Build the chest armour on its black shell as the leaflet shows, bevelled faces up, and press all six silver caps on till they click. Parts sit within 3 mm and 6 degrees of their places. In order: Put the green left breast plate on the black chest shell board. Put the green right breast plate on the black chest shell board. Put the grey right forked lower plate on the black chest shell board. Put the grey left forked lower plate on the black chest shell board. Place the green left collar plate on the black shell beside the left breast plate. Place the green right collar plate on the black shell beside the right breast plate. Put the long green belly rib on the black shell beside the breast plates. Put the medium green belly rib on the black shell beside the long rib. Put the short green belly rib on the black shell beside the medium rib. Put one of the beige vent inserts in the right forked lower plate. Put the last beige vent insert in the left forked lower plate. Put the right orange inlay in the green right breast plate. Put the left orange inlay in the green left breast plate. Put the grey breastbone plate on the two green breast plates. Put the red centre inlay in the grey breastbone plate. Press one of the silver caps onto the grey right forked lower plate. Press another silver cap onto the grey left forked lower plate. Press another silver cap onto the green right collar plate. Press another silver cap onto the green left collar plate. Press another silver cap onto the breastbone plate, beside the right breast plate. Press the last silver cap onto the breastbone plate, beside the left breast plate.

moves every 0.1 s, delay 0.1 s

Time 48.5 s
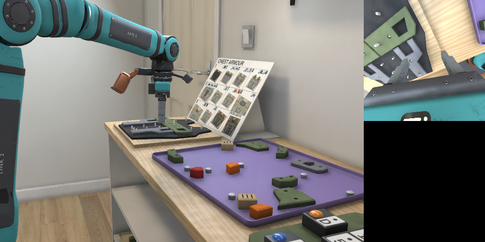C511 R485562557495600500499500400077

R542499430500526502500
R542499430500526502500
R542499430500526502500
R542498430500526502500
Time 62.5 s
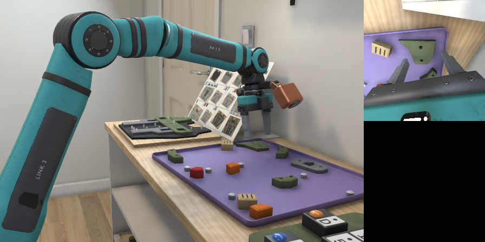C511 R559571544510599486582500557078

R498500498
R498502496
R497505495499501499500
R498509495
R498513497
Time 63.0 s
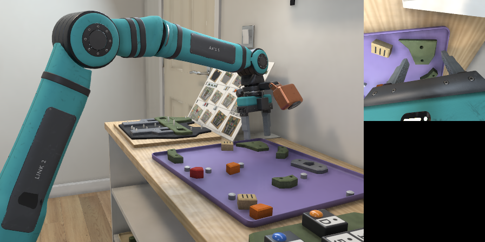C511 R558573543510598485582500557078

R499516499
R499514499
R499511499
R499505499
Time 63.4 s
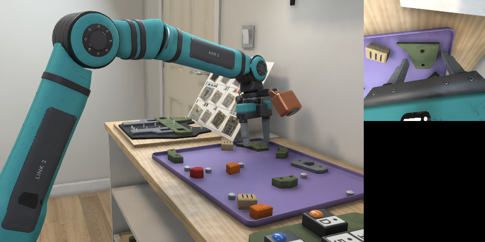C511 R558578543510598485583500556078

R499502499501500500478
hold
hold
hold
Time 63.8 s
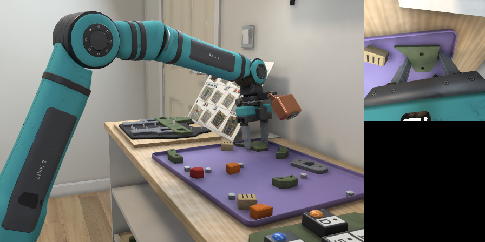C511 R558580543510598486583500556066

R500498499
R500491499
R499481499
R495466500500498500500
R487456502500494500500
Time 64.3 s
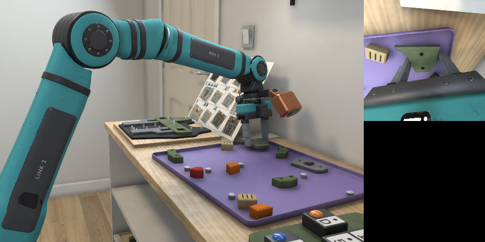C511 R558574543510598486582500557066

R469457507500482500500
R451464512500469500500
R438478517500457500500
R435488521500449500500
